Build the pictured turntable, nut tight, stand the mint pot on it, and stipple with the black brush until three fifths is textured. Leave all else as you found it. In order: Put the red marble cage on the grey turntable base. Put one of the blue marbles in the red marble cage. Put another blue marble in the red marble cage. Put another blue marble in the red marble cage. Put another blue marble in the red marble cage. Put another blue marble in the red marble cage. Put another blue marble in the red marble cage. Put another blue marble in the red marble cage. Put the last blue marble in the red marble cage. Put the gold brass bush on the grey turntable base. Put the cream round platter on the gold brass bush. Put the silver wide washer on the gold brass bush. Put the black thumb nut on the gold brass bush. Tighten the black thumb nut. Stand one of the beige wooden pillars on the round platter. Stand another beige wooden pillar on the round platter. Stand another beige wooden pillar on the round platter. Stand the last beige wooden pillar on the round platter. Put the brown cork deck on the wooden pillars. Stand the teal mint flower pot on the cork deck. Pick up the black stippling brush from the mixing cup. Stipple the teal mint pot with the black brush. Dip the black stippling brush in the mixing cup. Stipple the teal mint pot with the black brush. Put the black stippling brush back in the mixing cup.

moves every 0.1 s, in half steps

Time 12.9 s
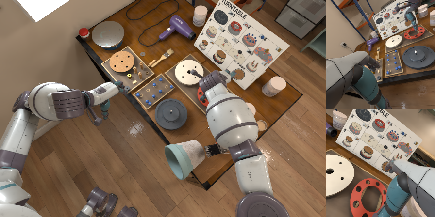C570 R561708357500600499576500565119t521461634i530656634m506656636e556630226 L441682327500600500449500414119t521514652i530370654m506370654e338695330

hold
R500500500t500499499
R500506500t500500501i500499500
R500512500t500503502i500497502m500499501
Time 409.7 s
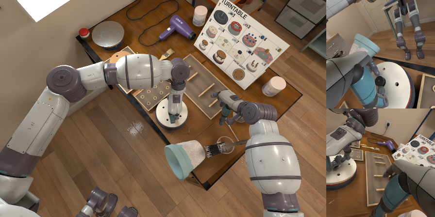C570 R560704328483598496479500598085t521486652i521630653m509554593e571643193 L506718329499600501488499599022t524472633i525412635m509446593e403651334

L498496504500388496500e375484535
L498498504498388496500e379474529
L500498504498396496500
L498500502498404496500e414450512
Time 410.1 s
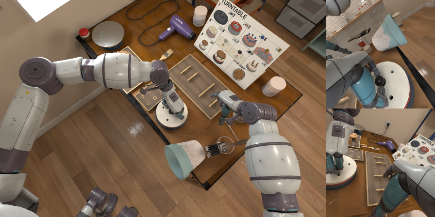C570 R559704328483598496479500598085t521486652i521630653m509554593e571643193 L506718330498600500424498565023t524472633i525412635m509446593e382646340

L498498502500418494500
L498496500500430494500e456428499
L498498500500438496500
Re500500500 L498498500500440498500e498404486
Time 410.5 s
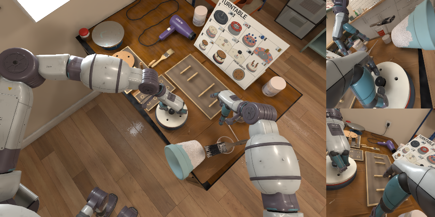C570 R559704328483598496479500598085t521486652i521630653m509554593e571643193 L506718330499600499402499521023t524472633i525412635m509446593e373632340

L498498500500446498500
L498498498502450498500
L496502500502452500500e518438482
L498500500502452500500e506480494
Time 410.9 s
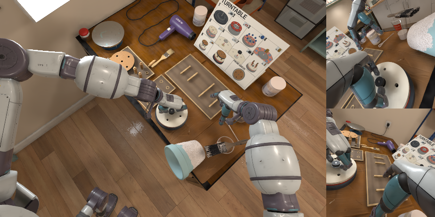C570 R559704328483598496479500598085t521486652i521630653m509554593e571643193 L505718330500600499401500486023t524472633i525412635m509446593e376615336

L498502500500446502500e492534510
L498500502502434500500e496544512
L496502502502426500500
L500498500504418500500
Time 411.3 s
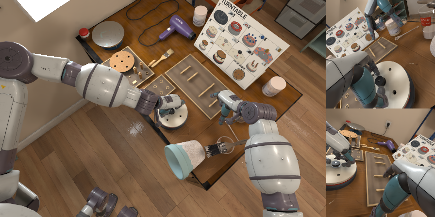C570 R559704328483599496479500598085t521486652i521630653m509554593e571644193 L505718331500600499418500443023t524472633i525412635m509446593e376622338

L500498498502406502500e566498490
L498502498502396502500
L498500500502390502500e601496478
L498504498502388504500
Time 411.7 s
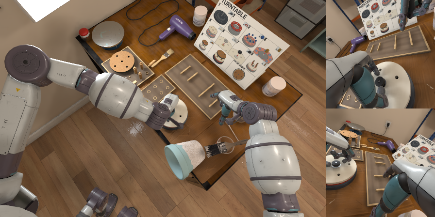C570 R559704328483598496479500598085t521486652i521630653m509554593e571643193 L504718330501600498467499406023t524472633i525412635m509446593e390622336

L500500494502388504500e613510467
L498502492502392506500
L500498494502400506500
L500500496500416506500e573528474
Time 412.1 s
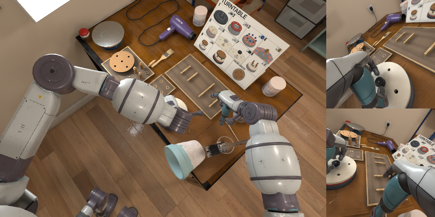C570 R560704328483598496479500598085t521486652i521630653m509554593e571643193 L504718330502600500539499408023t524472633i525412635m509446593e409627330

L500500498500436504500
L500502496500460504500
L500502496500482504500
hold
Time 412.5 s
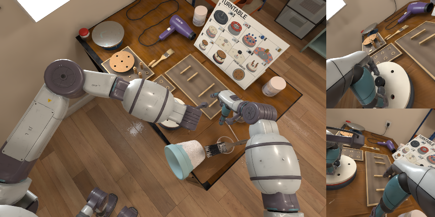C570 R559704328483598496479500598085t521486652i521630653m509554593e571643193 L504718329501600500566500425023t524472633i525412635m509446593e416630328

hold
hold
L500500500500500500500t500497500i501504500
Lt500495500i501505500
Li501505500
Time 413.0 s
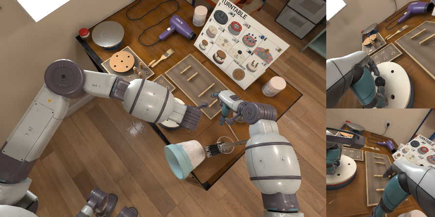C570 R559704328483598496479500598085t521486652i521630653m509554593e571643193 L504718329500600500566500425019t524470633i526415635m509446593e416630327

Li500505500
Lt500503500i500505500
Li500505500
Li501505500
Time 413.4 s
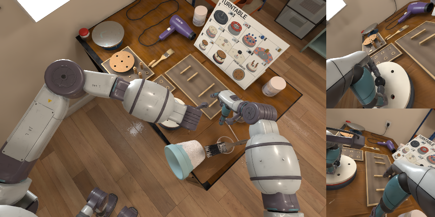C570 R560704328483598496479500598085t521486652i521630653m509554593e571643193 L504718329500600500566500425016t524469634i526420635m509446593e416630327

Lt500498499i500501499
Lt500494498i501504497m500500497
Lt500490497i501507496m500501496
Lt500494499i501505498
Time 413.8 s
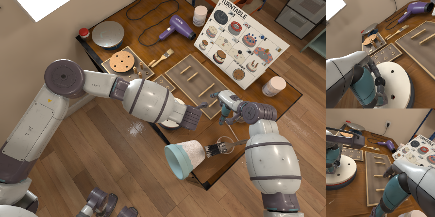C570 R559704328483598496479500598085t521486652i521630653m509554593e571643193 L504718329500600500566500425013t524468633i526422634m509446591e416630327

Lt500494499i501507498m500500496
L498498500500508500500m500500496
L498500500500522500500m500500496
L498500502500540500500t500495498i501508497m500500496e474478509
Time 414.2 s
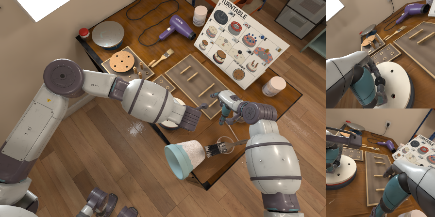C570 R560704328483598496479500598085t521486652i521630653m509554593e571643193 L504718329500600500561500421011t525466633i526421635m509446586e415630328

L498500502500558500500m500500496
L500500504500576500500t500494497i502509496m500500496e444470519
L500500504498588498500t500493497m500500497
L500500504498594498500i502510496m500499497e417478526
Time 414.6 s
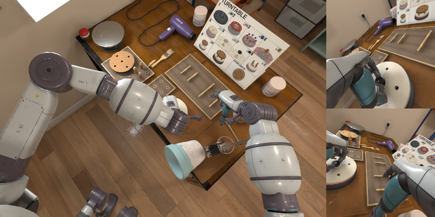C570 R559704328483598496479500598085t521486652i521630653m509554593e571643193 L504718330499600500517500402011t525466633i526422635m509446581e405624331

L500500504500596498500
L502500504500596498500m500498498e407488524
L502500504498596498500
L502500502498596498500e412500518
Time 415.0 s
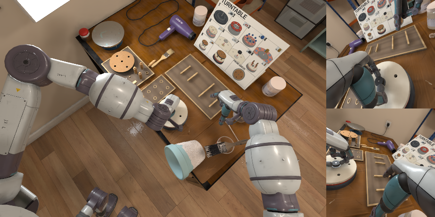C570 R559704328483598496479500598085t521486652i521630653m509554593e571643193 L504718330498600501453500412012t525466633i527422635m509444578e388622336

L504500502498596498500
L504500502498590496500e432496510
L502500502496578496500e458482501
L502500500496570498500
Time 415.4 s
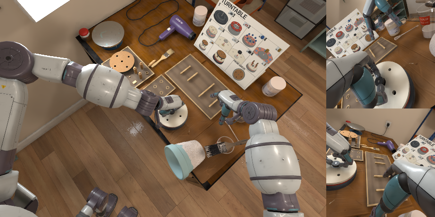C570 R559704328483599496479500598085t521486652i521630653m509554593e571643193 L505718330499600501411500455012t525466633i527422635m509444578e376620337

L502500500498564500500
L502498500498558498500e486506502
Re500498500 L502498500498552498500e490518506
L502498500498550498500e490540510
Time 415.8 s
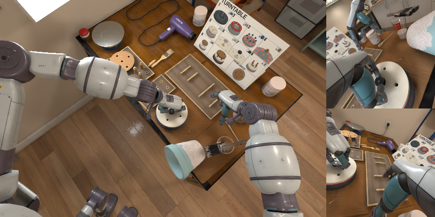C570 R559704328483599496479500598085t521486652i521630653m509554593e571644193 L505718330500600501400500490012t525465633i526422635m509444578e374621338

L502498500498554500500
L502500500498556500500e494584516
Re500498500 L502500500498558500500
L502500498498566500500
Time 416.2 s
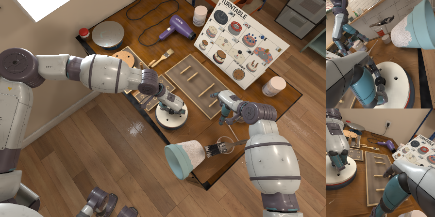C570 R559705328483598496479501598085t521486652i521630653m509554593e571644193 L505718330500600500405500532012t526465633i526422635m509444578e373634340

L502498498500576500500
L500502496498586500500e558570497
L502502496500592502500
L502502496500596502500e594534482
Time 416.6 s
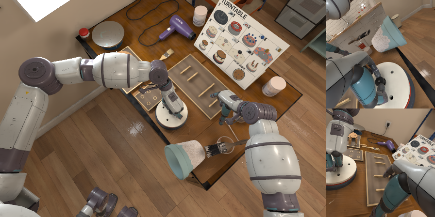C570 R559704328483599496479500598085t521486652i521630653m509554593e571643193 L506718330501600500431501572012t526465633i526421636m509444578e383648340

L500502496500596502500
L500502498500596502500e607512471
L502502498502596504500
L504502500502594504500e605494461
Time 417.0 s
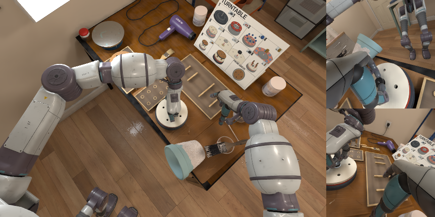C570 R559704328483599496479500598085t521486652i521630653m509554593e571643193 L505718329502600499490501599012t528465633i526422636m509444578e401652335

L502502498502586504500t495493497
L502502498502574504500
L500504498502558504500e555490475
L502504498504540504500t497496498i501506497
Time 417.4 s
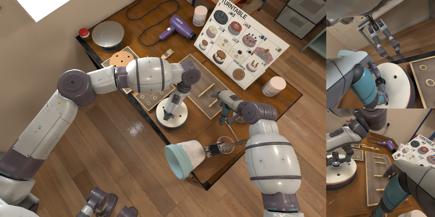C570 R559704328483599496479500598085t521486652i521630653m509554593e571643193 L505717329501600498547501588012t528466633i526422636m509444578e415651330

Lt500499500i500501500
Lt500501500i500499500
L502506500
Lt499501500i500499500
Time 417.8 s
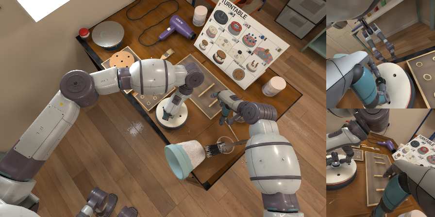C570 R559704328483599496479500598085t521486652i521630653m509554593e571643193 L505718328500600499555500584014t530467633i526421636m509444578e417650328

Lt499502500i500499500
Lt499505500i499495500
Lt497509499i499489499m500501506
Lt496507500m500502509
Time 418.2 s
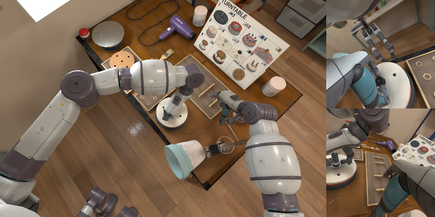C570 R560704328483598496479500598085t521486652i521630653m509554593e571643192 L505718328500600500555500584021t529472633i526416636m509444579e418650328

Lt496502500i499495499m500501510
L500500500500492500500t498497500m500500508
L500500500500476500500t499497500i500501500m500500506
L500500500500454500500t499498500
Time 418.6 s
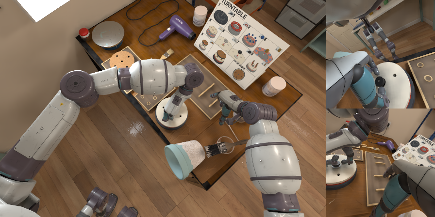C570 R560704328483598496479500598085t521486652i521630653m509554593e571643193 L505718328500600500549500587024t525473633i525411635m509446591e416651329

L500500502500432500500e443504525
L500500504500414498500
L500498506500398498500e397500539
L500500504498390498500e381496539
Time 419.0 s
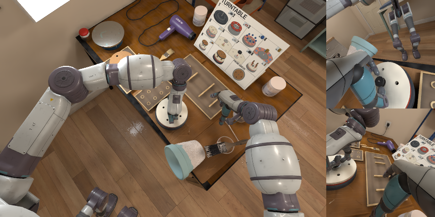C570 R560704328483598496479500598085t521486652i521630653m509554593e571643193 L506718329499600501495499600023t524472633i525411635m509446592e402652335

L500498504498388496500
L498498504498390496500e381476527
L498496504500396496500
L498496502500406496500e416442510
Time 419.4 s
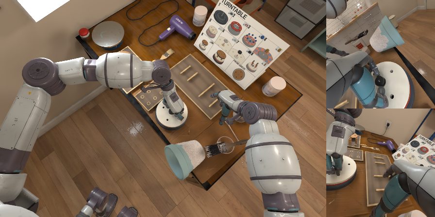C570 R559704328483599496479500598085t521486652i521630653m509554593e571642193 L506718330498600501428498569023t524472633i525411635m509446592e381646340

L498500500500420494500
L498498502500430494500e458428499
L496500502500438496500
L498500500500442498500e496408486
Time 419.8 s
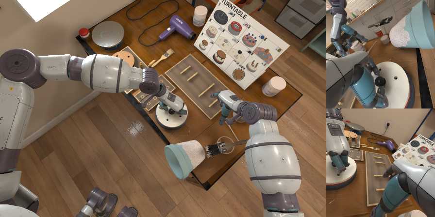C570 R559705328483598496479500598085t521486652i521630653m509554593e571643193 L506718330499600500403499525023t524472633i525411635m509446592e373632340

L498498500500446498500
L498498500502448498500
L498502500502450500500e514448486
L498502500502450500500e504490496
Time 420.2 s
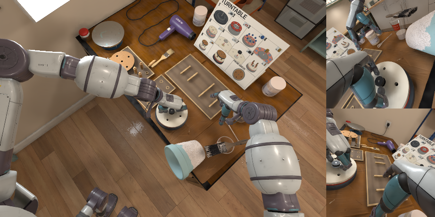C570 R559704328483598496479500598085t521486652i521630653m509554593e570642193 L505718330500600500401500488023t524472633i525411635m509446592e375616337

L498502500500446500500
L498500502502440500500
L500494502502436500500
L500498498502426500500
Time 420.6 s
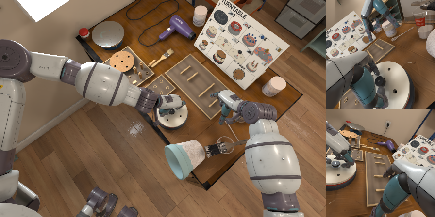C570 R559704328483599496479500598085t521486652i521630653m509554593e571643193 L505718330500600499413500450023t524472633i525411635m509446592e377618337

L498500498502412502500e558502493
L498502498502398502500e586496484
L500498498502390502500e603494475
L498502496502388504500
